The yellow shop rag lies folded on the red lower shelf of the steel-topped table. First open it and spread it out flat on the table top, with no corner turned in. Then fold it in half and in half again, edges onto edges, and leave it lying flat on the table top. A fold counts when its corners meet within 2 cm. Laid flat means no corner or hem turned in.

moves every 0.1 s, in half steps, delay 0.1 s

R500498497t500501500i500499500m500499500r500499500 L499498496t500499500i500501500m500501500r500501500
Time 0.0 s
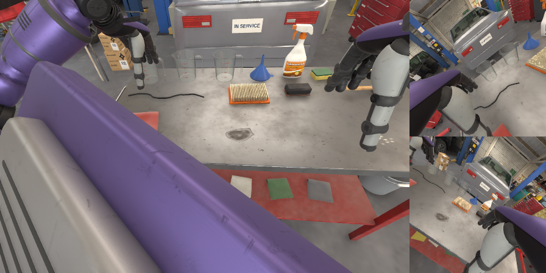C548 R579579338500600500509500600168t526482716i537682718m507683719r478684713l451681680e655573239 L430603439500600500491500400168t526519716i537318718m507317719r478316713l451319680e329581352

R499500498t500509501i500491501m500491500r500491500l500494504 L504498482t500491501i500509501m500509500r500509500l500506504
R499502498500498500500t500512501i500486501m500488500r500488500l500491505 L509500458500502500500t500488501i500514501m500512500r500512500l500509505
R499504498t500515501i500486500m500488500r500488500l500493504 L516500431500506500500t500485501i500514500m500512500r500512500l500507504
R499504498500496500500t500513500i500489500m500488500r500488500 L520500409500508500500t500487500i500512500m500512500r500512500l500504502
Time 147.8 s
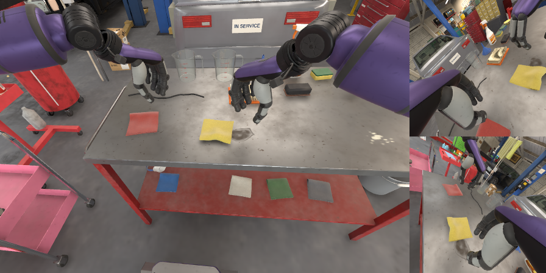C548 R531621387499600500440500580062t527538718i537626719m507626719r478627713l452630691e634560269 L439619419500600499443500418034t526448717i537388719m507388719r478387713l451384691e309542333

R496498495
R482508489499508498500
R466520480498516497500
R443530470496522498500
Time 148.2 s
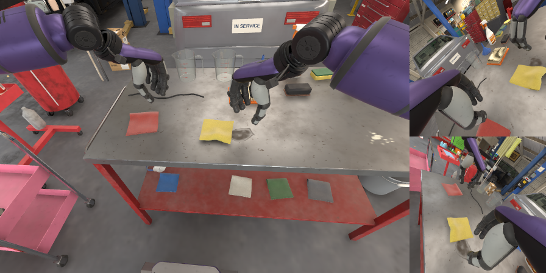C548 R529623386500600499444501583062t527538718i537626719m507626719r478627713l452630691e633561270 L439619419500600499443500418034t526448717i537388719m507388719r478387713l451384691e309542333

R431536464495528496500
R423540460494530495500
R420544459494530495500
R427544465494528495500
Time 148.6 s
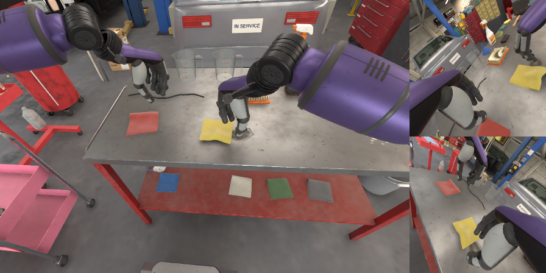C548 R517630379500600495461505592062t527538718i537626719m507626719r478627713l452630691e625570274 L439619419500600499443500418034t526448717i537388719m507388719r478387713l451384691e309542333

R437546469495522496500
R461546481498510497500e453530524
R487546492498502497500e475516513
R500536500t499500500
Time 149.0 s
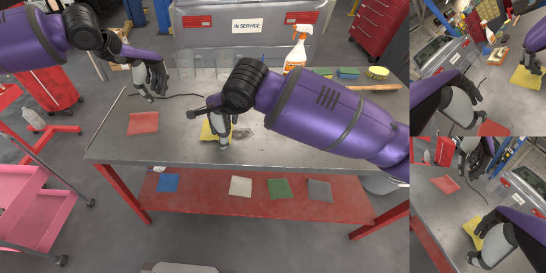C548 R504641373502600492479508597062t527538718i537626719m507626719r478627713l452630691e613580279 L439619419500600499443500418034t526448717i537388719m507388719r478387713l451384691e309542333

R501526502
R500520503
R501518502
R502512499
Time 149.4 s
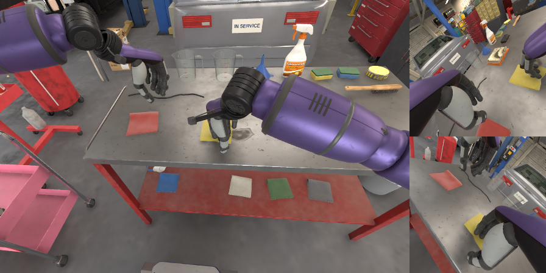C548 R504647374503600491478510597062t526538718i537626719m507626719r478627713l452630691e612581278 L439619419500600499443500418034t526448717i537388719m507388719r478387713l451384691e309543333

hold
Ri500501501
hold
Ri500502501
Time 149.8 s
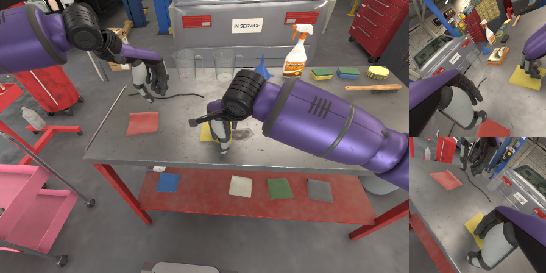C548 R504648374502600492478508597061t526538718i537625719m507626719r478627713l452630691e612582277 L439619419500600499443500418034t526448717i537388719m507388719r478387713l451384691e309543333

R500502497
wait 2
R500480497
R500458497
R507440500500498500500
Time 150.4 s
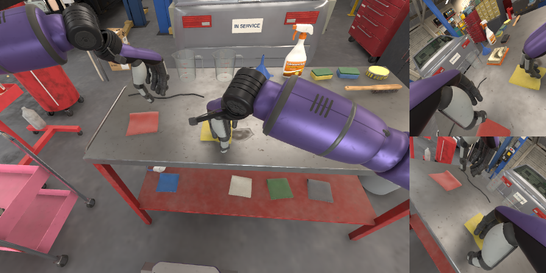C548 R504645375502600492478508597062t526538718i537626720m507626719r478627713l452630691e613582277 L439619419500600499443500418034t526448717i537388719m507388719r478387713l451384691e309543333

R521436502500496500500
R549436506503492500500i500499500e534458500
R576444511504486502500e553450481
R588446515504484505500e559450469
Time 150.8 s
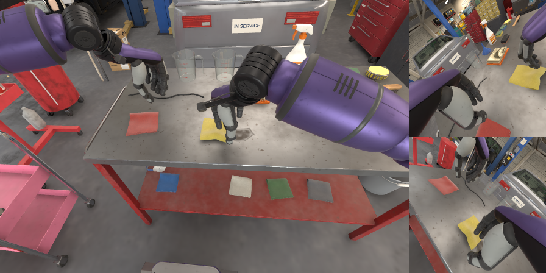C548 R512633376503600494473506596062t526538718i537626720m507626719r478627713l452630691e618575278 L438619419500600499443500418034t526448717i537388719m507388719r478387713l451384691e309542333

R589448514504486505500e555452467
R587450513505488504500
R578452512505488504500
R563462508504492502500
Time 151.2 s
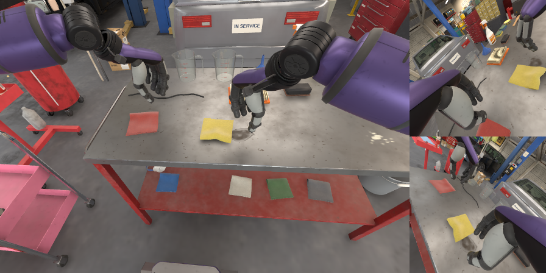C548 R530622380501600498461502592062t526538718i537626720m507626719r478627713l452630691e632564268 L439619419500600499443499418034t526448717i537388719m507388719r478387713l451384691e309542333

R545474507503496500500
R522486503
R507494500
hold
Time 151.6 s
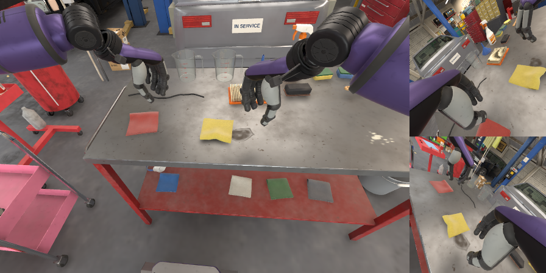C548 R538617381499600500458500591062t526538718i537626720m507626719r478627713l452630691e638558262 L439619419500600499443500418034t526448717i537388719m507388719r478387713l451384691e309542333

hold
hold
hold
hold
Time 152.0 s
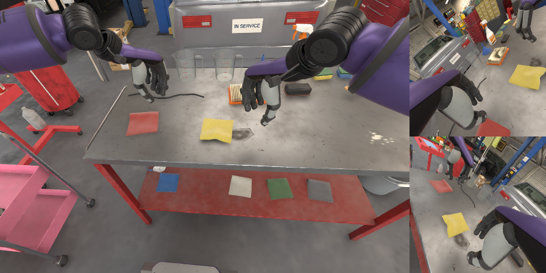C548 R538618381500600500458500591062t526538718i537626720m507626719r478627713l452630691e638558262 L439619419500600499443500418034t526448717i537388719m507388719r478387713l451384691e309542333

hold
hold
hold
hold
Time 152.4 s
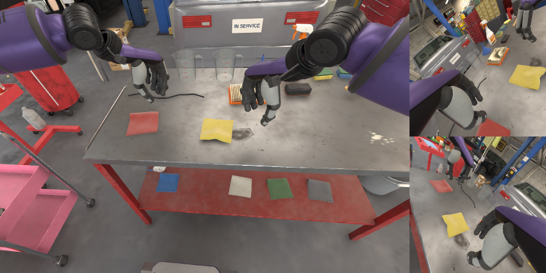C548 R538618381500600500458500591062t526538718i537626720m507626719r478627713l452630691e638558263 L439619419500600499443500418034t526448717i537388719m507388719r478387713l451384691e309542333

hold
hold
hold
hold
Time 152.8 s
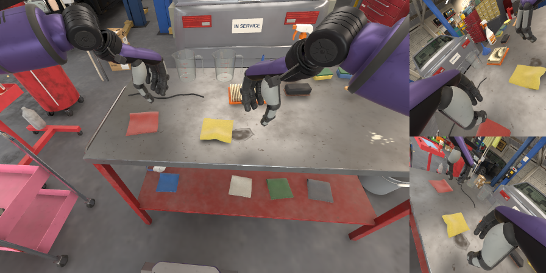C548 R538618381500600500458500591062t526538718i537626720m507626719r478627713l452630691e638558263 L439619419500600499443500418034t526448717i537388719m507388719r478387713l451384691e309542333

done
